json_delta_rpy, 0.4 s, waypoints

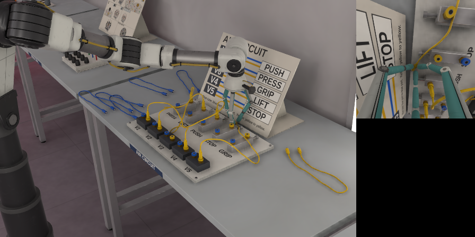R 566 -581 32, 12 8 -99, -55 84 0, 13, tips 0 -13 199, 11 6 199, -11 6 199. Base. Camera -910 -1111 902, 78 40 -48, 43 -90 -7

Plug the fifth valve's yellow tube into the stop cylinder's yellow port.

{"arm": {"position": {"x": 0.2, "y": 0.3, "z": -17.7}, "rotation": {"roll": -0.1, "pitch": -0.2, "yaw": 0.0}, "grip": 0.08, "thumb": {"thumb_x": 0.0, "thumb_y": -0.3, "thumb_z": 0.1}, "index": {"index_x": 0.5, "index_y": 0.4, "index_z": 0.2}, "middle": {"middle_x": -0.3, "middle_y": 0.4, "middle_z": -0.3}}, "base": {"forward": 0.1, "left": 0.1, "turn_left": 0.0}}
